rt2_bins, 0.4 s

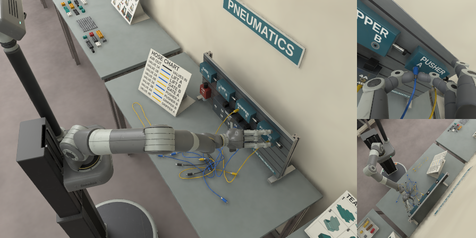R 863 -4 277, 97 12 -22, 23 -79 57, 6, tips 0 -17 158, 30 94 177, 0 12 160, -30 95 176. Base. Camera 299 -835 1515, 13 63 -76, 97 -24 -2

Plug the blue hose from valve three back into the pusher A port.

0 125 128 127 128 128 128 255 128 116 137 128 128 128 128 145 144 128 128 128 128 128 128
